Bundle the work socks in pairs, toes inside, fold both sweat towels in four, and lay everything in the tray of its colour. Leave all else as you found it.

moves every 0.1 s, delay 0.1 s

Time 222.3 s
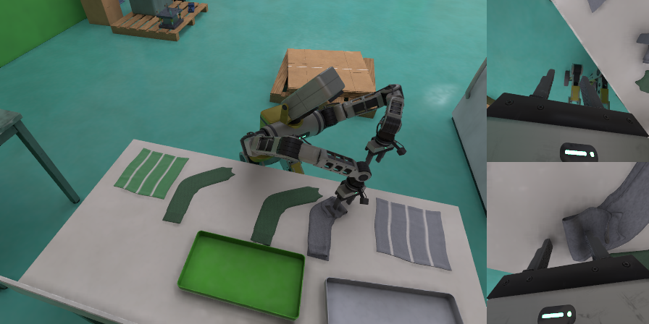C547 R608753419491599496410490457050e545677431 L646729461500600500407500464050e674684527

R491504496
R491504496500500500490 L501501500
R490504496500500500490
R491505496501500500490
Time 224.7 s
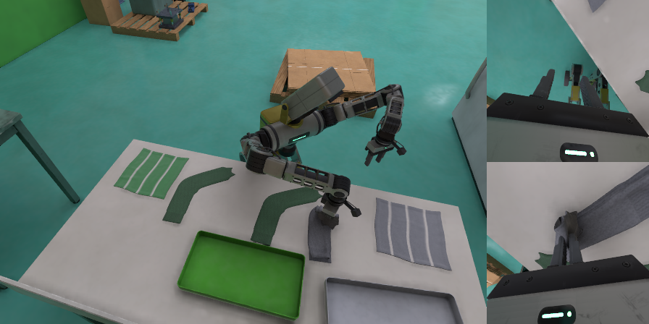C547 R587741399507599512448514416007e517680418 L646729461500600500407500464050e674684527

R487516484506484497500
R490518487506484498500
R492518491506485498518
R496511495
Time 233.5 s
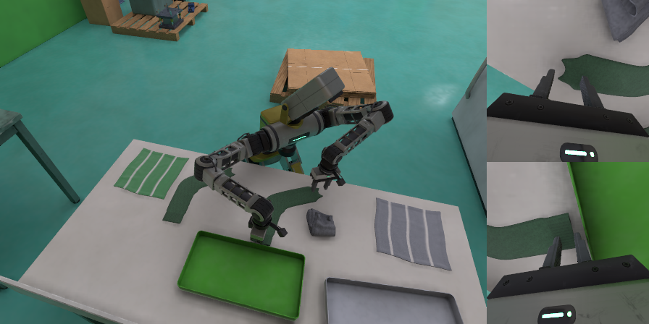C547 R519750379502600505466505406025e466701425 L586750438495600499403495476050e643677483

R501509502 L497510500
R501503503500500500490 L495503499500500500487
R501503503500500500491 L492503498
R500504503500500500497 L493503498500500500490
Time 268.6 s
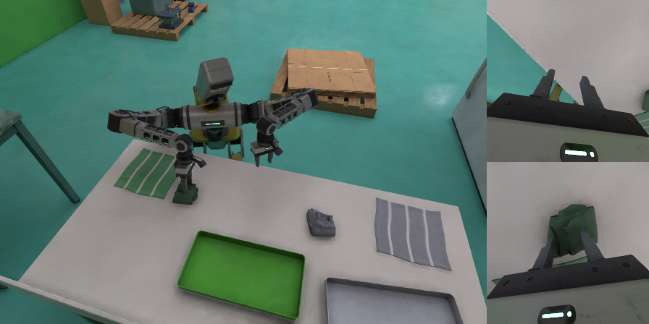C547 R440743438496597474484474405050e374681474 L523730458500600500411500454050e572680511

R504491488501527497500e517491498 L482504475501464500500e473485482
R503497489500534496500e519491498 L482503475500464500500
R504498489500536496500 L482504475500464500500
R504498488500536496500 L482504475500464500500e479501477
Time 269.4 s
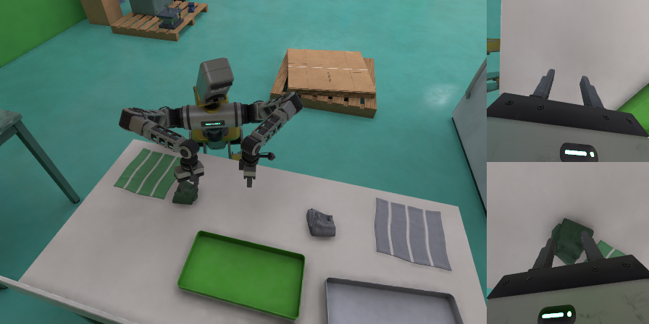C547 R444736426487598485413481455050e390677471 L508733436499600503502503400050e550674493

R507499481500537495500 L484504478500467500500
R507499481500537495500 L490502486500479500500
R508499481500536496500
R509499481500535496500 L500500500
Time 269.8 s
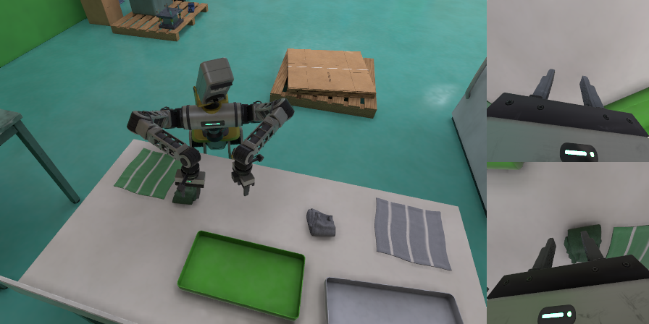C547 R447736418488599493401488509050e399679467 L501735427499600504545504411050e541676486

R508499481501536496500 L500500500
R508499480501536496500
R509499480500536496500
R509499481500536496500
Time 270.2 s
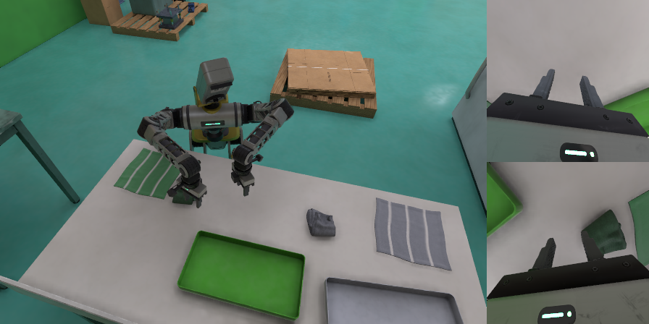C547 R451735409492600501420493560050e409684464 L501735427499600503545503411050e541676486

R508499482500533496500
R505500488500521498500
hold
hold
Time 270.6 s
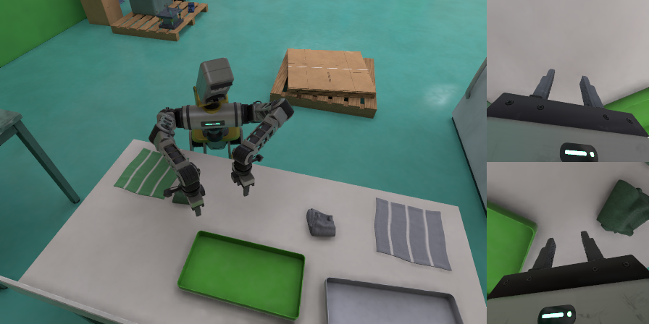C547 R455735402498600504454496589050e419690462 L501735427499600503545503411050e541676486

hold
B500500498
B500500490
B500500478
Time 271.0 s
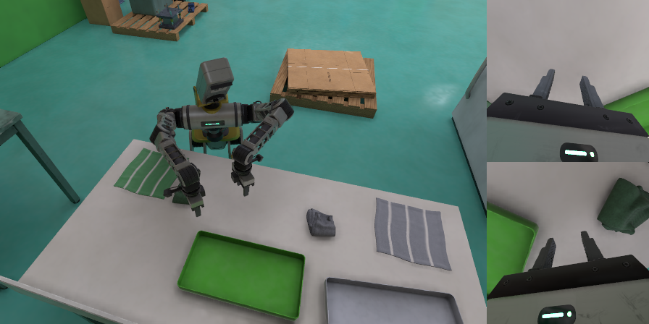C547 R454735402498600503455496589050e419690462 L501735427499600503545503411050e541676485

R499499500 L499500500 B500500466
R498500500 B500500455
L499500500 B500500446
R499500500 B500500439
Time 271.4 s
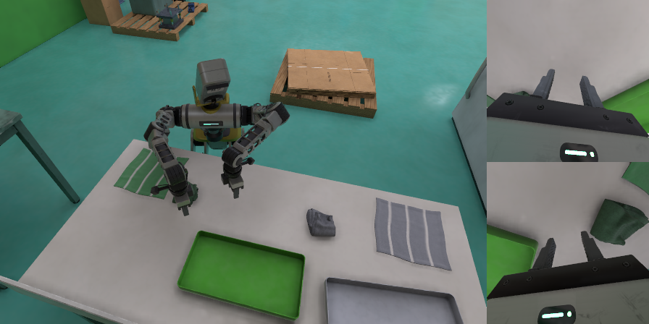C547 R440735404498600503464496593050e410690466 L489735424499600503536504407050e535676478

L499500500 B500500433
B500500427
R499500500 B500500424
B500500423
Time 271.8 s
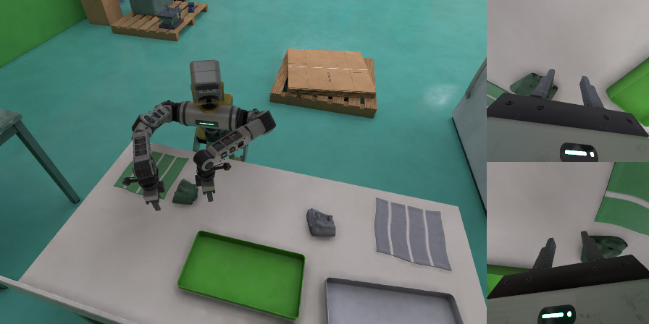C547 R411735411499600504483496599050e395690478 L463735420500600504517504401050e519676464

B500500424
B500500427
B500500431
R501500500 B500500437
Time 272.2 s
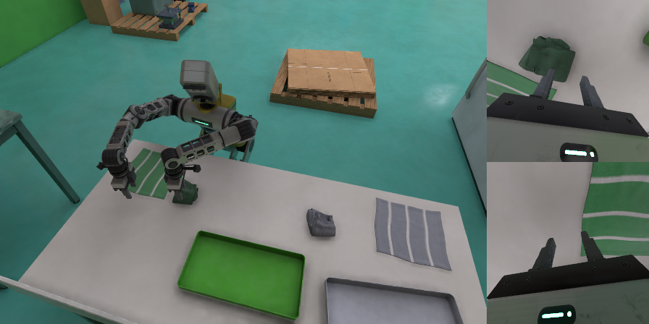C547 R381735426500600504506496600050e381690495 L434735423501600504493504400050e498676453

B500500445
B500500454
B500500463
B500500474
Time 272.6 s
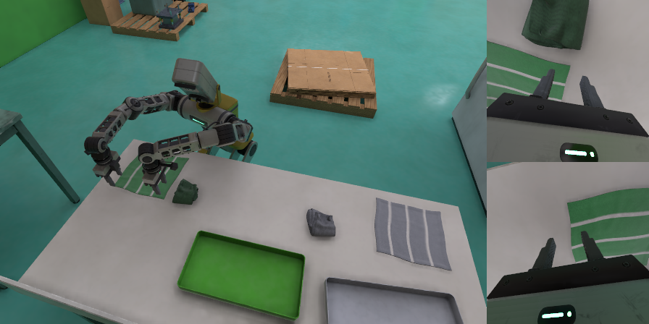C547 R362735441501600504524496597050e373690509 L413735429501600503476503403050e482676448

R501500499 L501500499 B500500486
L502500499
R501500499500500500500
hold
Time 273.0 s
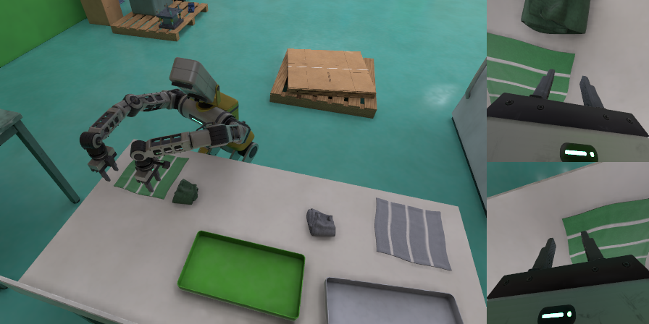C547 R357735446501600504529496596050e372690514 L407735432501600503471503404050e477676447

hold
R501516499 L500516498
R501531499500501500500 L501531496500501500500
R501538499 L501538496e501519486
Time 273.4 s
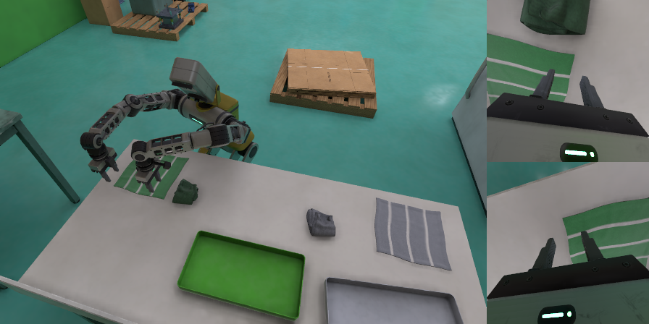C547 R357737446501600503528497596050e371691514 L408737431501600503471503404050e477677446

R502536499500501500500 L501536497e501519487
R501529500 L501529498
R500520501500501500488 L500519500500501500488
R500509503 L501510503
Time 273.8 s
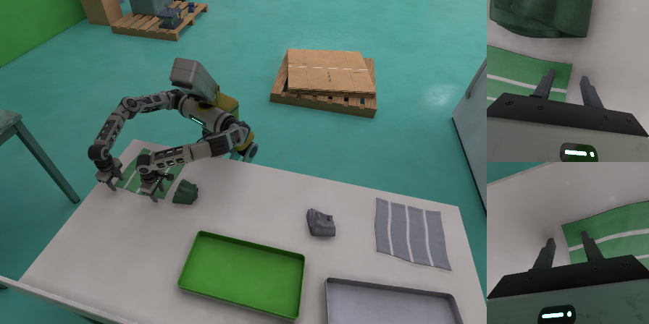C547 R357752445501600504530496595050e367695515 L408752430501600503471504404050e477684441

R502503505499500500484 L502503505500500501481
R502503507 L502503506
R502503507500499500490 L502503507500500500490
R502503507501500500490 L503503507500500499490
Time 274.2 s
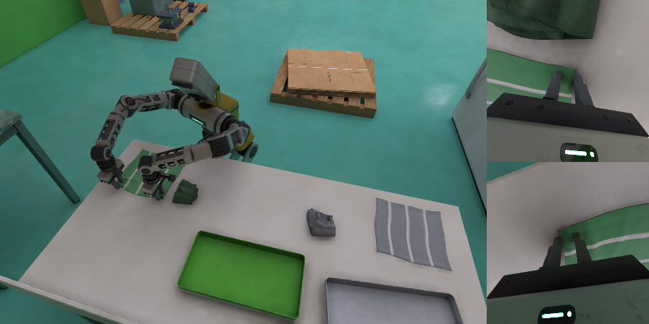C547 R358754447501600503530497595025e364693517 L409754432500600503470503405025e478684441

R502503506501500499493 L503503507500500499493
R503503507500500499493 L503503507500500499493
R502503507 L502503507500500500495
hold
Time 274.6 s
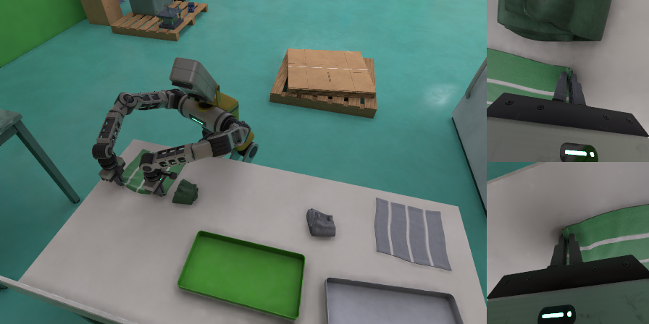C547 R359754450501600503530497595007e362691520 L410754435501600503470503405006e479683441

R500502502501500500500 L501502502
hold
hold
hold
R503491507 L502491507
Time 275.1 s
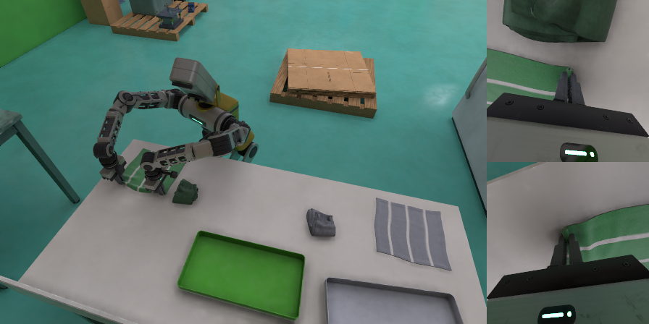C547 R359754451501600503530497595007e362691521 L410754436500600503470503405004e480683441

R505480515 L505480515
R508471524499500500500 L508471523
R510470531 L511470530499500500500
R512474537 L513474537
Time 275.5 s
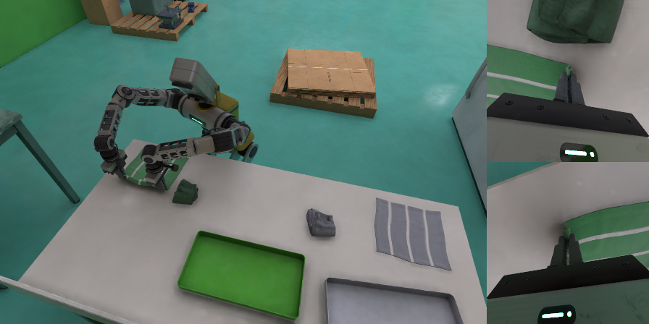C547 R361747457501600503530497595007e360684528 L412747442500600503470503405004e482678443

R514480541500500500500 L514480541e511480514
R514488544e494480542 L514489543e509482514
R514496546500500500500 L515496544500500500500
R515505545500500500500 L515505544
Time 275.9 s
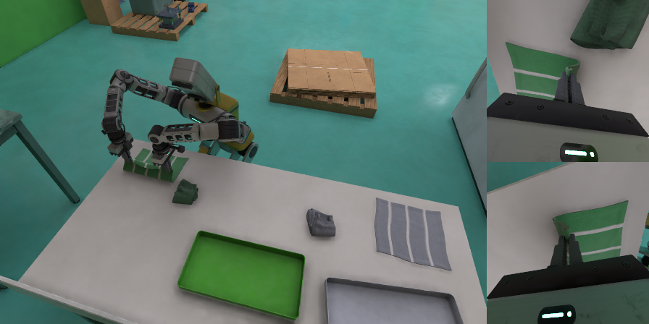C547 R367738475501600501530498595007e356674545 L417738459500600502470502405004e488670449

R515512544500500500500 L514513543500500500500
R513521540500500500500e488507532 L513521539499500500500
R511526534500500500500e485514525 L511525533
R508525525500500500500e488513516 L508525524
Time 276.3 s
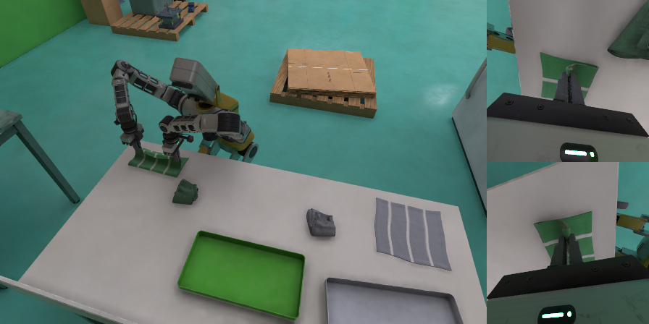C547 R373743494500600500530500595007e352674561 L423743478500600500470500405004e487666453

R505521517500500500518 L506521516500500500521
R503512509 L504512508
R501503503500500500534 L501503503500500500537
R500498499 L500499500
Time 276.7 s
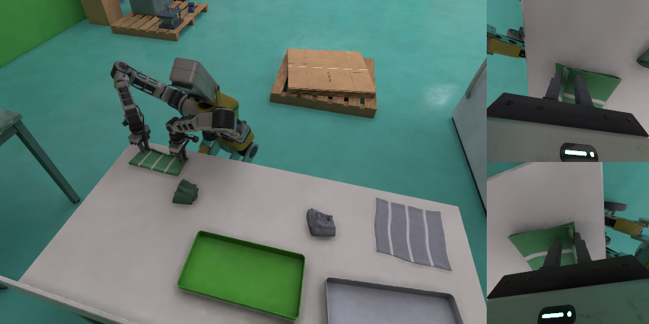C547 R375752502500600500530500595025e348678566 L426752486500600499470499405025e483665456

L499498500
hold
hold
hold
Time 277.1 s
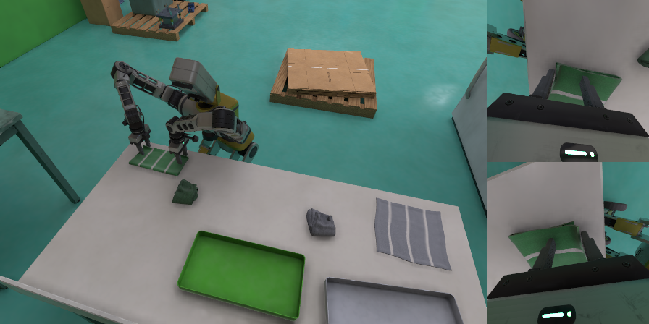C547 R375751502500600500530500595050e348678567 L426751486500600500470500405050e483665456

R504482499 L500481496e511496502
R508466497500498500500 L500464492501498500500e519493503
R515469495500489499500 L500465487502487499500e518494502
R518482492501478499500 L499478481502475497500
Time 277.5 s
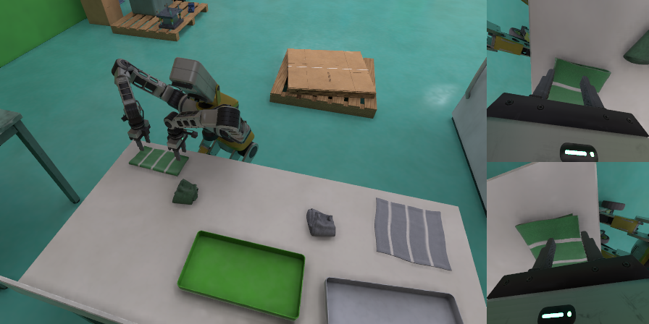C547 R378742501500600499527501596050e350675567 L426741484500600501473501404050e488663456

R515491493501469498500 L498488477503467496500
R512495495501464498500 L499493475503463496500
R512498496501463498500 L501496476503462496500e506504495
R513498496501462498500 L504498478503462496500e508507491
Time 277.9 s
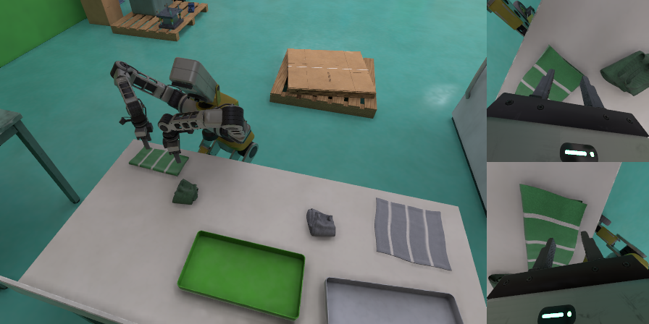C547 R384738499502600502479499598050e350675562 L426736474504600506524505403050e492662457

R514498495501462497500 L507498480503462495500e510510488
R515499494501462497500 L509498484503462496500e513510488
R516500494501462498500 L511498487504462496500e517511488
R517500494500462498500 L513498490504462496500e519511489
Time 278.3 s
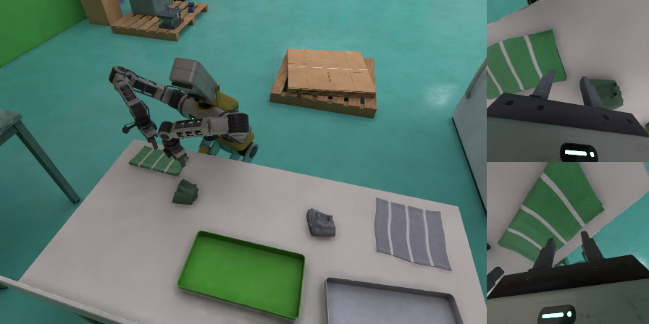C547 R391737496504600505429499570050e350678555 L429735466504599514574507433050e496666452

R518501493500462498500 L514498491503462495500e521512490
R518501493501462498500 L514498493503464495500e521512491
R518500493501463498500 L509499496502478497500e514509494
R517500493501463497500
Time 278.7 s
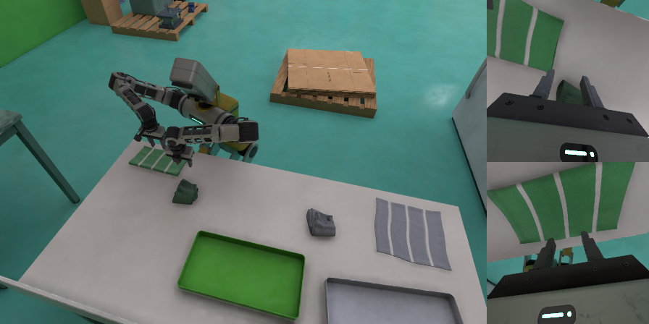C547 R398737494503600509402501520050e351680546 L435734462500598521598504481050e506672447

R517500493501462497500 L500500500500499500500
R518501493501462498500e508504479
R518501493500462499500 L500500500
R517500493500462499500
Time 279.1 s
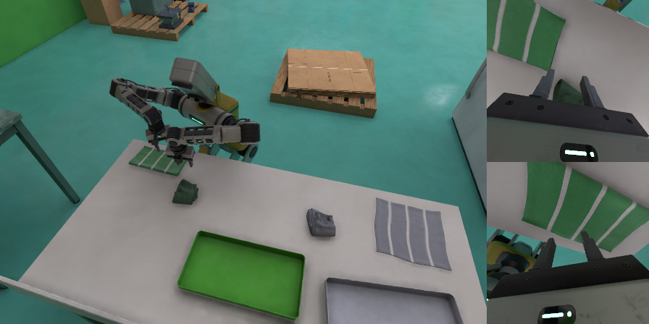C547 R406737491500599511407504463050e354683536 L435734462500598521599504484050e507672447

R517500492500462500500
R517501492499462501500
R523500493499458503500
R528499494498452507500e526494475
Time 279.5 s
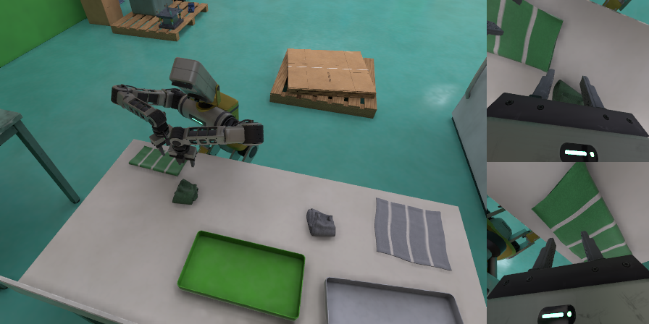C547 R412738487501600509437507423050e357687529 L437734462495598521598509483050e510673447

R521501492499455511500
R519501492499457508500
R517500491500459507500
R516501491500460505500 L501500500
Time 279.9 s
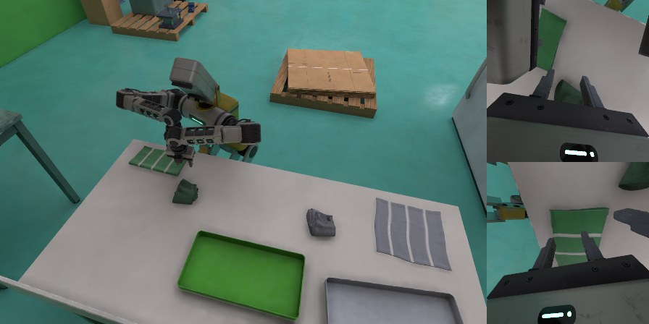C547 R422738484488599501496501400050e365687521 L435734462498598522598505484050e508673447

R517501491499461503500
R518500491499462502500
R519500491499462502500
R522500490499460503500
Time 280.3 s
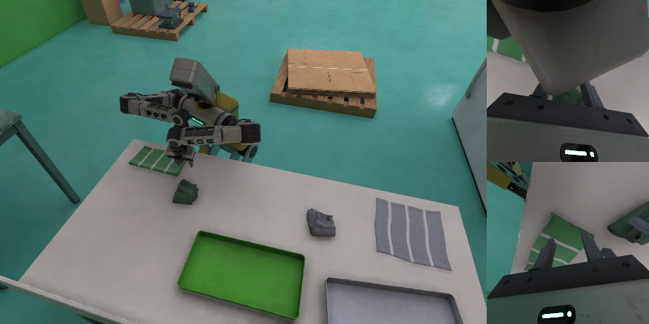C547 R428738480486599491550499414050e370689515 L436734461500598522598504483050e508673447

R522500490500460505500e517502488
R519500491501461504500e513502491
R518500491500462503500
R517500492499465503500
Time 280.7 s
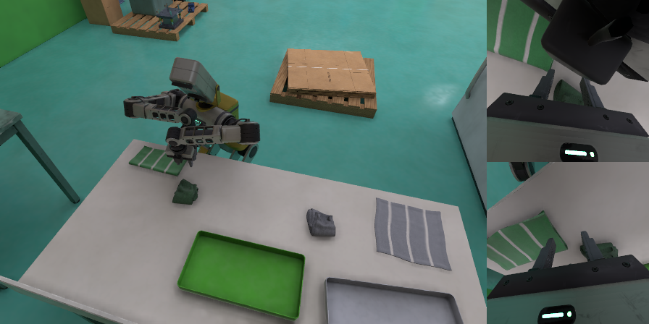C547 R438738476490598483590502457050e376691511 L435734462500598522599504484050e507672447

R511500496499478502500
R504500499500492500500
hold
hold
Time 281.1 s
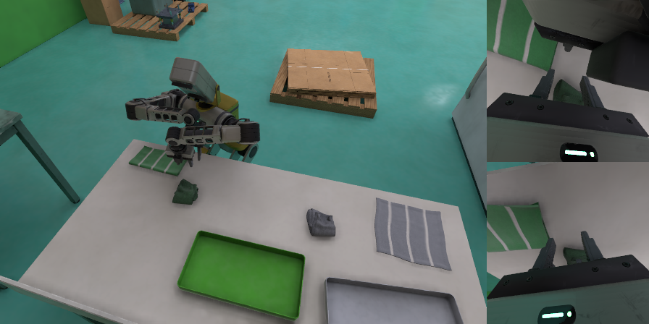C547 R442738474493598480599504483050e378693509 L435734462500598521599504484050e507672447

B500500499
B500500489
B500500472
R499500500 B500500459
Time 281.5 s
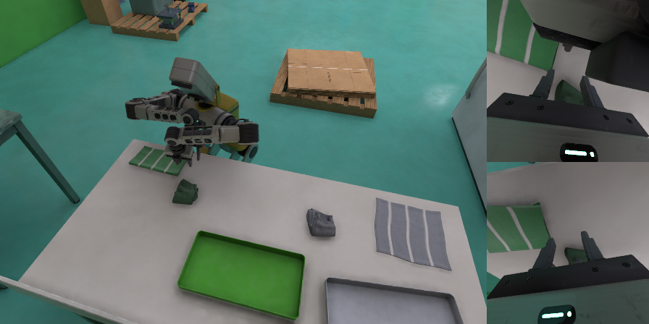C547 R440738475493598480598503481050e377693510 L433734463500598521598504481050e506672446

L499500500 B500500458
B500500468
hold
L501500500
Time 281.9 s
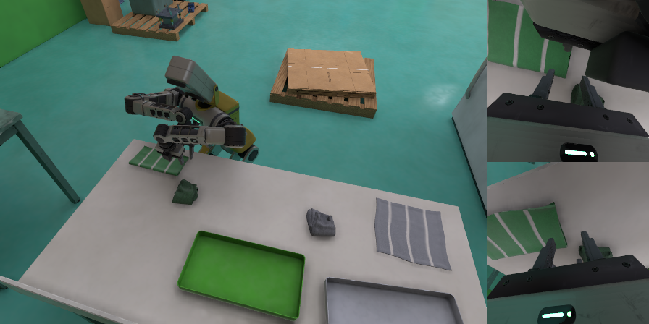C547 R432738478491598481595503470050e374693519 L424734466503598521596503471050e494672442

hold
hold
hold
R498511510 L500515499
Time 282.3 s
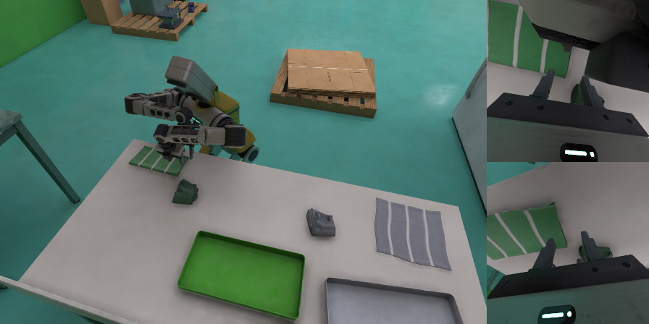C547 R433738477491598481595503470050e374693520 L424734466503598521596504471050e494672442

R496522520500501500500 L499531497500501500500
R495528521 L499537496
R496528516 L500535498
R498524510 L500528499e495516489
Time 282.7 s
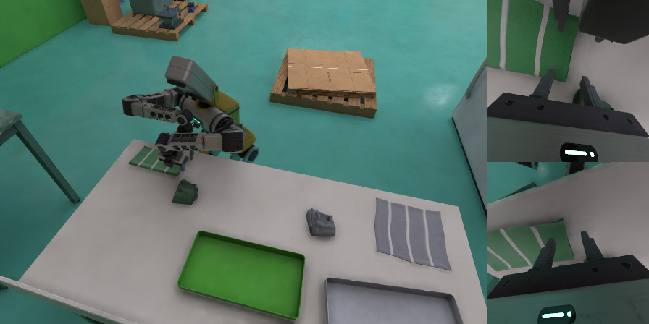C547 R431747485491598481595503469050e369696521 L424747465503598521595503470050e492676439

R499518504500500499488 L499519499500500501487e496514491
R497510502 L497510500e496506496
R494503502500500500484 L495503502500500500484
R493503502 L493502502
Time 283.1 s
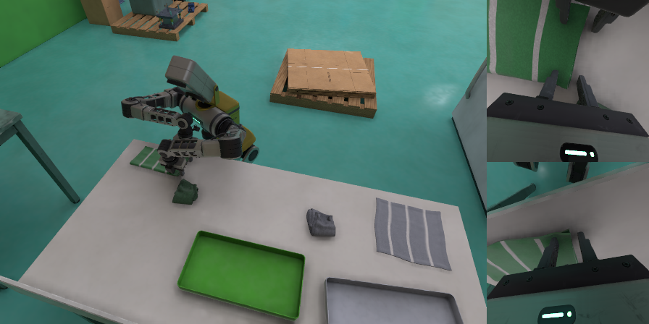C547 R430753487491598481595503469026e367700522 L423753465502598521595505470026e490680436

R493503502501500500490 L493502502500500499490
R493503503501500500490 L493502502500500500490
R493503503501500500493 L494502502500500500492
R492503503500500500493 L493502502500500500492
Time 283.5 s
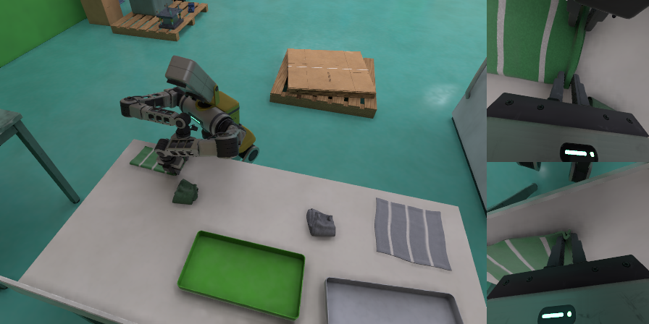C547 R427753487491598481595503469008e365700523 L420753466502598522595505470009e487680436

R493503503 L493503502
R495503502 L496502501
R498502501
hold
